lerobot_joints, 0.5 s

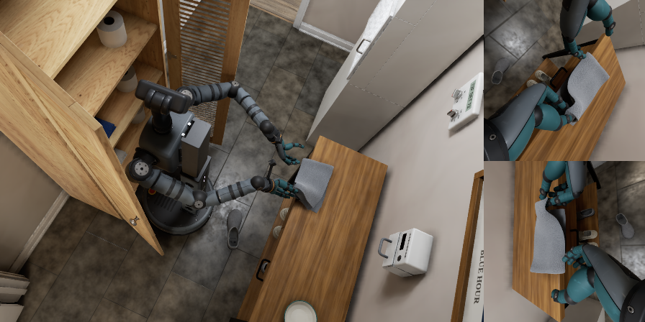R joints -60 52 -121 92 -43 -52 86, -520 -262 877, -88 -42 -23, -15 69 -71, 64, tips 15 8 124, 21 87 125, 4 89 125, -12 87 122, -28 89 109. L joints -66 -1 -130 56 -35 -56 124, -560 -79 887, -98 -11 -17, -20 51 84, 1, tips 14 -37 125, 22 -52 126, 4 -53 126, -13 -47 122, -27 -49 110. Torso joints 603. Camera -346 549 2402, 4 -39 -92, -91 -39 13
{"right_j1.pos": -60.4, "right_j2.pos": 51.6, "right_j3.pos": -120.7, "right_j4.pos": 91.7, "right_j5.pos": -43.2, "right_j6.pos": -51.7, "right_j7.pos": 85.7, "right_grip.pos": 67, "right_thumb_x.pos": 15.0, "right_thumb_y.pos": 8.2, "right_thumb_z.pos": 124.3, "right_index_x.pos": 21.1, "right_index_y.pos": 86.6, "right_index_z.pos": 125.3, "right_middle_x.pos": 4.2, "right_middle_y.pos": 88.5, "right_middle_z.pos": 125.3, "right_ring_x.pos": -12.2, "right_ring_y.pos": 87.2, "right_ring_z.pos": 121.6, "right_little_x.pos": -27.8, "right_little_y.pos": 88.7, "right_little_z.pos": 109.0, "left_j1.pos": -66.1, "left_j2.pos": -1.0, "left_j3.pos": -130.2, "left_j4.pos": 56.3, "left_j5.pos": -35.5, "left_j6.pos": -56.3, "left_j7.pos": 124.1, "left_grip.pos": 1, "left_thumb_x.pos": 14.5, "left_thumb_y.pos": -36.6, "left_thumb_z.pos": 125.5, "left_index_x.pos": 21.6, "left_index_y.pos": -52.1, "left_index_z.pos": 126.2, "left_middle_x.pos": 4.1, "left_middle_y.pos": -53.0, "left_middle_z.pos": 126.5, "left_ring_x.pos": -12.6, "left_ring_y.pos": -47.1, "left_ring_z.pos": 121.8, "left_little_x.pos": -27.2, "left_little_y.pos": -49.2, "left_little_z.pos": 109.6, "t1.pos": 603.0}

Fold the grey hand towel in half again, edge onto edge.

{"right_j1.pos": -57.5, "right_j2.pos": 50.7, "right_j3.pos": -121.6, "right_j4.pos": 90.5, "right_j5.pos": -40.6, "right_j6.pos": -52.9, "right_j7.pos": 106.3, "right_grip.pos": 59, "right_thumb_x.pos": 15.2, "right_thumb_y.pos": 13.9, "right_thumb_z.pos": 124.3, "right_index_x.pos": 21.1, "right_index_y.pos": 82.6, "right_index_z.pos": 125.3, "right_middle_x.pos": 4.2, "right_middle_y.pos": 84.4, "right_middle_z.pos": 125.4, "right_ring_x.pos": -12.2, "right_ring_y.pos": 82.8, "right_ring_z.pos": 121.6, "right_little_x.pos": -27.8, "right_little_y.pos": 85.7, "right_little_z.pos": 108.9, "left_j1.pos": -66.0, "left_j2.pos": -1.0, "left_j3.pos": -130.2, "left_j4.pos": 56.3, "left_j5.pos": -35.4, "left_j6.pos": -56.2, "left_j7.pos": 124.1, "left_grip.pos": 0, "left_thumb_x.pos": 16.3, "left_thumb_y.pos": -56.5, "left_thumb_z.pos": 118.5, "left_index_x.pos": 20.3, "left_index_y.pos": -40.4, "left_index_z.pos": 121.4, "left_middle_x.pos": 4.5, "left_middle_y.pos": -46.1, "left_middle_z.pos": 123.1, "left_ring_x.pos": -12.6, "left_ring_y.pos": -47.0, "left_ring_z.pos": 121.8, "left_little_x.pos": -27.2, "left_little_y.pos": -49.2, "left_little_z.pos": 109.6, "t1.pos": 603.6}
